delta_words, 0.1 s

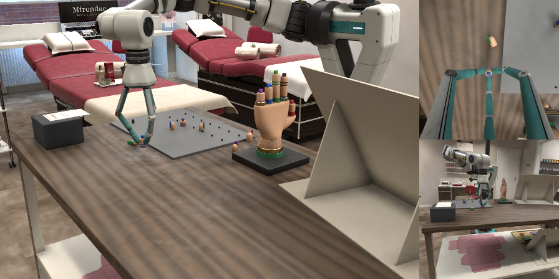R -181 383 1109, 0 100 -1, 100 0 10, 12, tips 0 -14 199, 11 6 199, -9 6 199. Base. Camera 1285, -1 33 94, 100 2 0

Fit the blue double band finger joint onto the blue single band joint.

R right 2 up 28 ccw 1 close 12t500512496i484489493m516491493 B500500500
